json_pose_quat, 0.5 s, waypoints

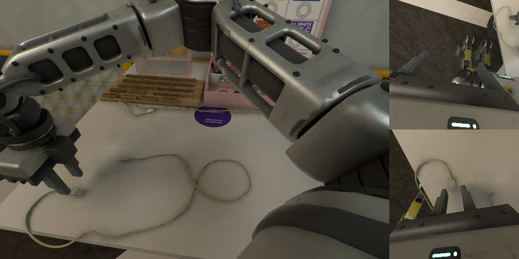R 421 4 43, 0 0 -100, 67 -74 0, 30. L 233 330 412, 0 0 -100, 0 -100 0, 110. Base. Head -40 42. Camera 104 -54 363, 57 -48 -67, -64 -77 0
{"right": {"position": [0.421, 0.004, 0.043], "rotation": [0.001, 0.934, 0.358, 0.000], "gripper": 0.030}, "left": {"position": [0.233, 0.330, 0.412], "rotation": [0.001, 1.000, 0.001, 0.001], "gripper": 0.110}, "base": [0.000, 0.000, 0.000], "head": [-0.696, 0.733]}

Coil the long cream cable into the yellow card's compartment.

{"right": {"position": [0.426, 0.012, 0.013], "rotation": [-0.002, 0.934, 0.358, 0.003]}, "left": {"position": [0.234, 0.330, 0.411]}}
